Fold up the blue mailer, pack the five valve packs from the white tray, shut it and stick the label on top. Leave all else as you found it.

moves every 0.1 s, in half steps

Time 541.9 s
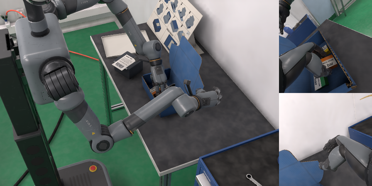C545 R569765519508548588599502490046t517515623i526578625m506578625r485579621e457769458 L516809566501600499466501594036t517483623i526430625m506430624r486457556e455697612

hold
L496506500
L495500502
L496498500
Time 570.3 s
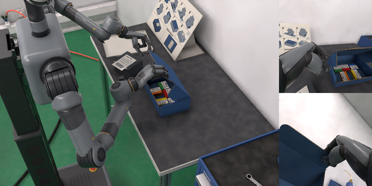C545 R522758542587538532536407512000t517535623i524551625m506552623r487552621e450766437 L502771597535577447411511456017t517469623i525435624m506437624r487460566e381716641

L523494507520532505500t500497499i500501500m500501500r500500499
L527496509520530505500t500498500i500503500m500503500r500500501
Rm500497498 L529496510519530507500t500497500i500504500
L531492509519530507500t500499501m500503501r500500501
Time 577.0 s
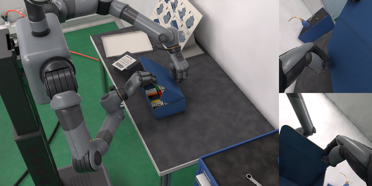C545 R509761537590524535523403508000t517536623i524551625m506552622r487551621e447763430 L540787563497600496446501584006t517464624i524443625m506442625r487460567e452711615

hold
hold
hold
R500498500 L499502497
R503498499 L501504494500502500500
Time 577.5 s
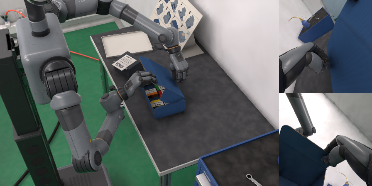C545 R509761537590525535523403509000t517536623i524551625m506552622r487551621e447763430 L540788563496600496446501584006t517464624i524443625m506442625r487460567e452712615

R506498501501502498500 L504508493500504500500
R508500502 L505508491500504500500
R508502502502502496500 L504510488500504500500
R506502501502502496500 L505508489500504500500
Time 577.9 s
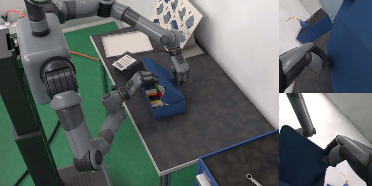C545 R511762537591523534522403508000t517536623i524551625m506552622r487551621e448764431 L541790561496600496449501586006t517464624i524443625m506442625r487460567e453713613

R506500501501502498500 L503506490500504500500
R504500500501502498500 L501504494500504500500
L499504497i500499500
hold
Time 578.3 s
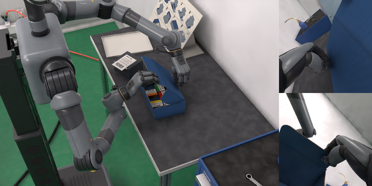C545 R512761537592523533522403507000t517536623i524551625m506552622r487551621e448764432 L542790560496600496451501587005t517464624i524444624m506442625r487460567e454715611

Rt503518494 Li500498500
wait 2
R501504498502500496500 L498504499
R500508500504500493500 L496506498i500497501e503494499
R498510499504500488500
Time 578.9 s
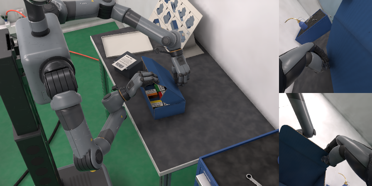C545 R511762537592520533519402506000t517536623i524551625m506552622r487551621e448764432 L542791560496600496451502587005t517464624i524443624m506442625r487460567e454714611

R498514499505500487500
R500516500505500487500
R500518500504500488500
R502520501505500491500 L499506497
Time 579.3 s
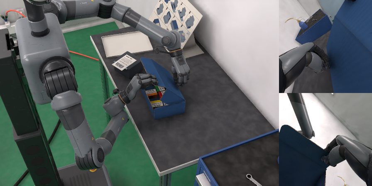C545 R510764537594510533510401503000t517537623i524551625m506552623r487552622e450765434 L542791560497600496450502587006t517464624i524443624m506442625r487460567e455714611

R504520502504500493500 Li500497502
R507522504502500492500 L499506497
R510524503501500494500 Li500496502
R513524505502498496500t503515495i499485494m500495498r500495498
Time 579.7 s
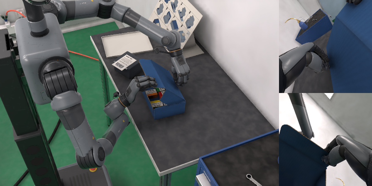C545 R509766536594504533504400501000t517538623i524552625m506553623r487553622e450765436 L542790560497600497450501587005t517464624i524444625m506442625r487460567e455714611

R515524505502498496500
R516526504501500498500 Li500495501
R516526504501500498500
R516524504
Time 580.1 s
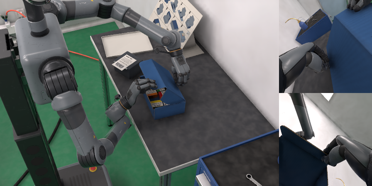C545 R510770537594500533500400499000t517537623i524551625m506552622r487551621e451766438 L542790560497600496450502587005t517464624i524443625m506442625r487460567e455714611

R516520504500500500500 Li500495501
R513516505
R513516505 Li501495501
hold
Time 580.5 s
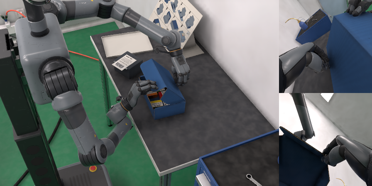C545 R510772537594498533499400499000t517536624i524551625m506552622r487551621e452766439 L542790560497600496450502587006t517464624i524442625m506442625r487460567e455714611

hold
hold
R510516503497500505500t501509497i499493497m500499499r500498499 Li500495501
R508518502497500510500t500499500i500499500m500499500r500499500
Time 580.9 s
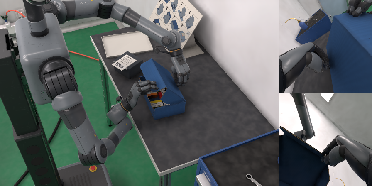C545 R510772537594499533499400499000t517536624i524552625m506553622r487552621e452766439 L542790560497600496450502587006t517464624i524442624m506442625r487460567e455714611

R508522502495500513500i500501500m500501500r500501500
R510522503495500515500
R510520503494500517500t500501499i500502500m500500499r500500499
R508520502493500519500t500504499m500498499
